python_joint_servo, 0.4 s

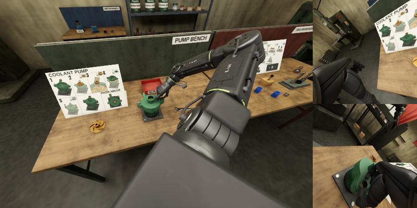R joints 18 108 -57 97 -19 49 66, 342 -483 120, 13 2 -99, 41 91 7, 17, tips 14 18 90, 14 58 92, 5 37 56, -8 35 49, -18 34 44. L joints 104 37 -90 105 68 -81 69, 559 102 305, 0 0 -100, -100 0 0, 81, tips 13 10 103, 18 -89 104, 3 -90 105, -11 -90 102, -24 -88 86. Torso joints 749. Base. Head -56 48. Camera 98 -67 598, 38 -56 -74, -83 -56 0
right.servo_j([0.321, 1.890, -0.992, 1.700, -0.339, 0.854, 1.148])
right.gripper.move(0.017)
right.move_thumb(0.014, 0.018, 0.090)
right.move_index(0.014, 0.058, 0.092)
right.move_middle(0.005, 0.037, 0.056)
right.move_ring(-0.008, 0.035, 0.049)
right.move_little(-0.018, 0.034, 0.044)
left.servo_j([1.810, 0.653, -1.576, 1.828, 1.191, -1.413, 1.205])
left.gripper.move(0.081)
left.move_thumb(0.013, 0.010, 0.103)
left.move_index(0.018, -0.089, 0.104)
left.move_middle(0.003, -0.090, 0.105)
left.move_ring(-0.011, -0.090, 0.102)
left.move_little(-0.024, -0.088, 0.086)
torso.move(0.749)
base.move(0.000, 0.000, 0.000)
head.move(-0.970, 0.830)

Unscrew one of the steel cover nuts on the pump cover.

right.servo_j([0.389, 2.063, -1.191, 2.058, 0.089, 0.073, 1.535])
right.gripper.move(0.016)
right.move_thumb(0.014, 0.020, 0.090)
right.move_index(0.014, 0.059, 0.091)
right.move_middle(0.005, 0.036, 0.063)
right.move_ring(-0.008, 0.034, 0.052)
right.move_little(-0.017, 0.033, 0.048)
left.servo_j([1.810, 0.652, -1.576, 1.826, 1.191, -1.413, 1.205])
head.move(-0.969, 0.830)
